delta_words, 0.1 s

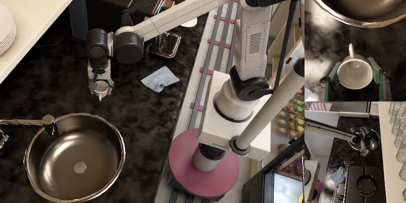R -109 858 656, 0 100 0, -100 0 -5, 51. Base. Camera 1842, 9 81 58, 99 -11 0

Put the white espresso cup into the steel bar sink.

R right 2 up 19 near 61 cw 1 close 9 B500500500
